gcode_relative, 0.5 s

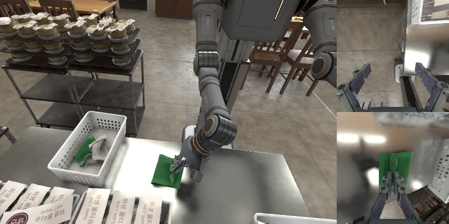R 597 -267 35, -3 -42 -91, -7 -90 42, 4. L 641 217 168, 0 0 -100, 0 -100 0, 106. Camera 932 -289 570, -75 -4 -66, -10 99 6

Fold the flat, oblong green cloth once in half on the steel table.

T1 G91 G1 X2.4 Y13.2 Z2.2 A-0.2 B-0.2 C0.0 S17.7
